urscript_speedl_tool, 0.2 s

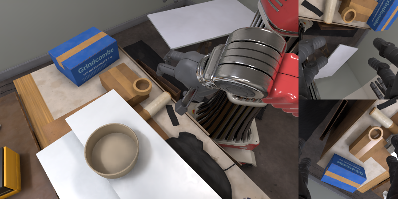R 79 299 702, 0 100 0, -14 0 -99, 126, tips 18 -74 147, 18 74 147, -18 74 147, -18 -74 147. L 73 352 323, -24 76 60, -79 -51 34, 72, tips 18 45 147, 18 -43 147, -18 -43 147, -18 43 147. Camera 761, 0 81 59, 100 0 0

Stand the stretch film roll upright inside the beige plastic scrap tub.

speedl(in_tool([0.000, 0.000, 0.000, 0.00, 0.00, 0.00]), a=5) # right
rq_move(0) # right
set_thumb([0.000, 0.000, 0.000]) # right
set_index([0.000, 0.000, 0.000]) # right
set_middle([0.000, 0.000, 0.000]) # right
set_ring([0.000, 0.000, 0.000]) # right
speedl(in_tool([0.001, -0.009, 0.074, -0.67, 0.00, -1.19]), a=5) # left
rq_move(106) # left
set_thumb([0.000, 0.000, 0.000]) # left
set_index([0.000, 0.000, 0.000]) # left
set_middle([0.000, 0.000, 0.000]) # left
set_ring([0.000, 0.000, 0.000]) # left
